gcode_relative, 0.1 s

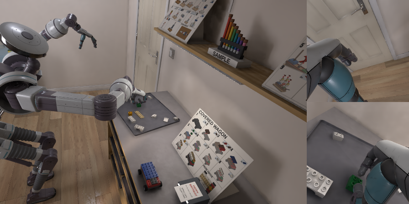R 858 -145 30, 5 -1 -100, 98 -18 5, 9, tips 24 37 134, 26 79 135, 9 55 93. L 600 481 329, 0 0 -100, -98 -18 0, 119, tips 21 14 152, 30 -130 154, 6 -130 154. Camera 269 -1279 866, 46 71 -53, 87 -47 11

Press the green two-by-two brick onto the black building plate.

T1 G91 G1 X-0.3 Y-0.5 Z-0.7 A0.0 B0.0 C0.0 S9.4
